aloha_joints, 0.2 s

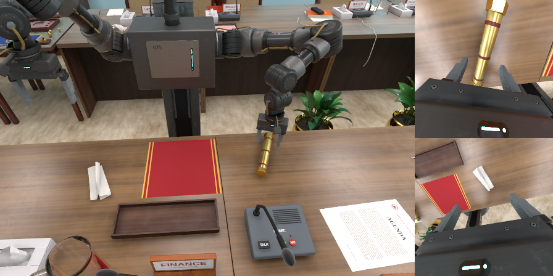R joints 145 15 -145 70 -84 60 121, 553 -309 1168, 0 0 -100, 0 -100 0, 110. L joints 120 55 -129 124 -69 6 -45, 422 378 848, 0 0 -100, -34 -94 0, 70. Torso joints 624. Base. Camera 1151 100 1557, -73 3 -68, 4 100 0
[2.095, 0.954, -2.253, 2.172, -1.208, 0.108, -0.786, 0.63, 2.538, 0.256, -2.532, 1.223, -1.463, 1.049, 2.115, 1.00, 0.624, 0.000, 0.000, 0.000]

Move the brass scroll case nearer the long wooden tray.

[2.095, 0.952, -2.252, 2.171, -1.208, 0.109, -0.786, 0.64, 2.538, 0.256, -2.532, 1.223, -1.463, 1.049, 2.115, 1.00, 0.624, 0.000, 0.000, 0.000]
